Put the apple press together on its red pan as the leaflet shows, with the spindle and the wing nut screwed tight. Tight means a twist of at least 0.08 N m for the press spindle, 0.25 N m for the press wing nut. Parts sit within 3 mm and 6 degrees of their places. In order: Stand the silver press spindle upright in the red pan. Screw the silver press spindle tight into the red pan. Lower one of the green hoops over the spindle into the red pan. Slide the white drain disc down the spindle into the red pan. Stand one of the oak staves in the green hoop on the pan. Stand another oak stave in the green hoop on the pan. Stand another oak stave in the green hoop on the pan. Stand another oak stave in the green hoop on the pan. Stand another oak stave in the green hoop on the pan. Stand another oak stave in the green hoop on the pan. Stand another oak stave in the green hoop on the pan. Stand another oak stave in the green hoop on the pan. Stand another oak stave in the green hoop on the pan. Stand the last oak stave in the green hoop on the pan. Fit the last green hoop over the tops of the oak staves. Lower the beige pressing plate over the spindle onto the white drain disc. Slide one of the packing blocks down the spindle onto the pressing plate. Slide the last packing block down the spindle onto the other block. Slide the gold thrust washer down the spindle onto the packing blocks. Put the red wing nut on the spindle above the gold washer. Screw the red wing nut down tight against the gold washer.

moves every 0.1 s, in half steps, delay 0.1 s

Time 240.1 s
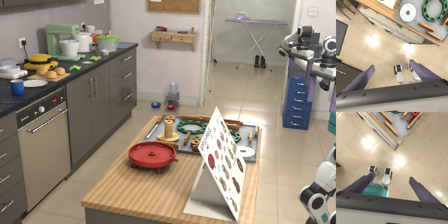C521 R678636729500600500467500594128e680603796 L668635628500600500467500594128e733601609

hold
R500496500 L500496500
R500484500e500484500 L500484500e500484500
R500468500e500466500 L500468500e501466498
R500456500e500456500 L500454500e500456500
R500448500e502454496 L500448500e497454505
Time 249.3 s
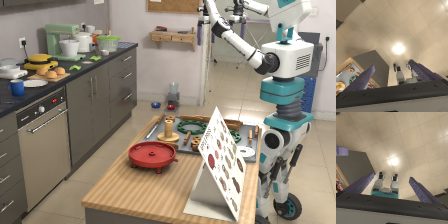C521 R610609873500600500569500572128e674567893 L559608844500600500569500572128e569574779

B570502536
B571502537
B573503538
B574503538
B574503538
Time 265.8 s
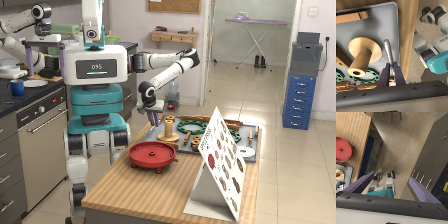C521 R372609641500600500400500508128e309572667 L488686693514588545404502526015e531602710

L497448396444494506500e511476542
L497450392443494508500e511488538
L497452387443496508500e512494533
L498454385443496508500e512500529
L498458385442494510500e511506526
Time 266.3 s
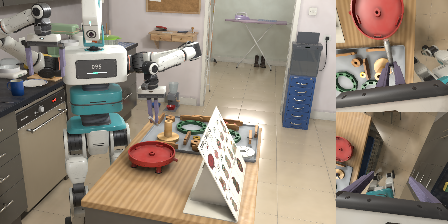C521 R372609641500600500400500508128e309572667 L488672665507600496402508518015e534596721

L498462385442494510500
L499464388442494512500
L498466394443494513500
L495470400443496513500
L495476409443496513500
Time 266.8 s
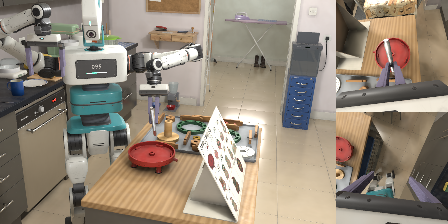C521 R372609641500600500400500508128e309572667 L488661634500584446401506509015e537600727

L493492428450498512500
L492510451463500510500
L493528476479500505500
L497536494e501518494
L497526501e500508496
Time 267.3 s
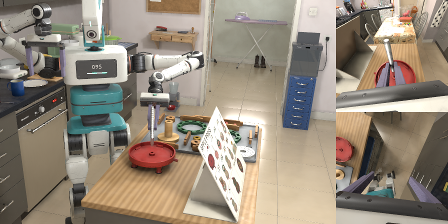C521 R372609641500600500400500508128e309572667 L486661617496558418400500505015e539610727

Le499502497
hold
hold
hold
L500502500
L502506501
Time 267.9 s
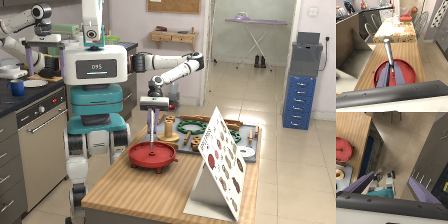C521 R372609641500600500400500508128e309572667 L486665617496558418400500505015e539611726

L502510501498500499500
L502510501
L500510500
L500508500
L500508500
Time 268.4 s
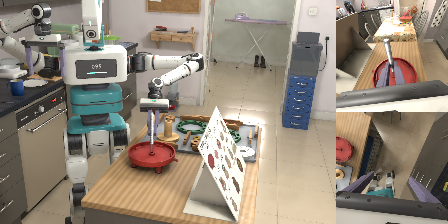C521 R372609641500600500400500508128e309572667 L486667617496557418400501505015e539612726

L499508502
L499510502
L499498502
hold
hold
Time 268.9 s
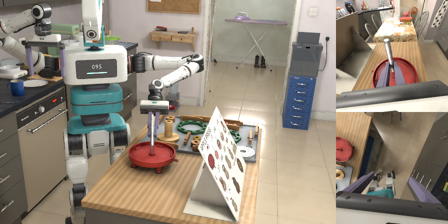C521 R372609641500600500400500508128e309572667 L486668617496557418400500505015e539613726

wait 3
L499500502500500500514
L499500502500500500513
hold
hold
L502500501503500499517
L502496501507500499500
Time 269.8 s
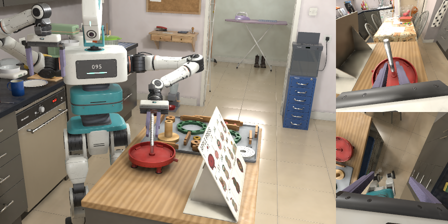C521 R372609641500600500400500508128e309572667 L486668617496557418400500505028e539613726

L500492500514500499500
L501486498526500498500
L501480498536500497500
L498472499542500498500
L500470500550490504500
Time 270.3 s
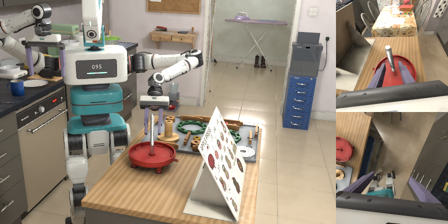C521 R372609641500600500400500508128e309572667 L487665617497571430400501506046e537605721

L499468502554458522500
L496470503555428534500e439454427
L496470503553412533500e431460425
L497470501549408526500e428470427
L498474499542406518500
